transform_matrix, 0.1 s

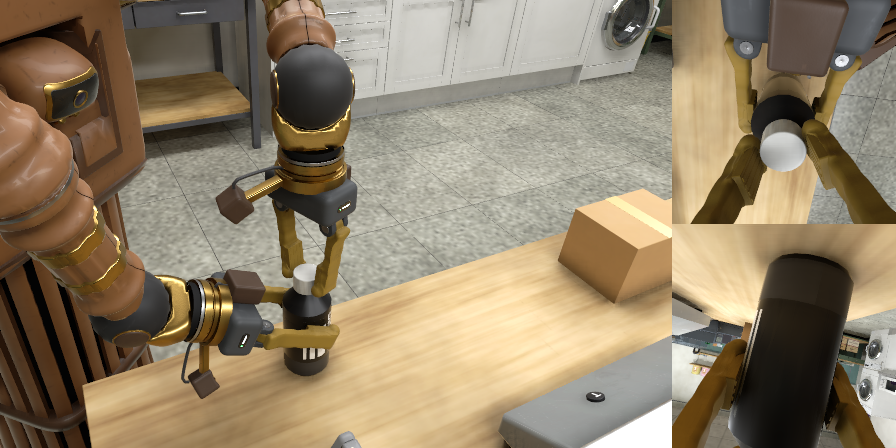R 499 -65 70, 65 64 -42, -70 71 0, 52. L 496 -68 140, 0 0 -100, -92 39 0, 29. Camera 653 -502 521, -23 79 -57, 95 31 4
right matrix: -0.299 -0.703 0.646 0.499 -0.298 0.712 0.636 -0.065 -0.906 -0.002 -0.423 0.070; gripper: 0.052
left matrix: -0.392 -0.920 -0.002 0.496 -0.920 0.392 0.001 -0.068 -0.001 0.002 -1.000 0.140; gripper: 0.029

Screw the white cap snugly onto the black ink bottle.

right matrix: -0.298 -0.704 0.645 0.499 -0.299 0.710 0.638 -0.066 -0.907 -0.003 -0.422 0.070; gripper: 0.043
left matrix: -0.815 -0.580 0.003 0.496 -0.580 0.815 -0.003 -0.068 -0.001 -0.005 -1.000 0.137; gripper: 0.000
